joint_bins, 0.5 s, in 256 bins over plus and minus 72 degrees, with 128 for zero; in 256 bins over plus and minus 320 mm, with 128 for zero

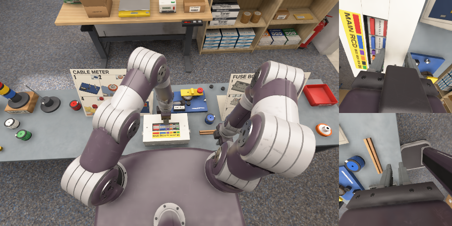R joints 27 5 81 98 1 -3 -117, 234 -280 110, 0 0 -100, -100 3 0, 20. L joints -32 65 -3 106 -2 12 122, 394 -17 97, 0 1 -100, 100 -3 0, 56. Torso joints 846. Base. Camera 6 -7 902, 46 -4 -89, -8 -100 0

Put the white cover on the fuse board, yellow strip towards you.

128 128 128 128 128 128 128 54 128 130 128 126 128 127 128 126 128 128 128 128
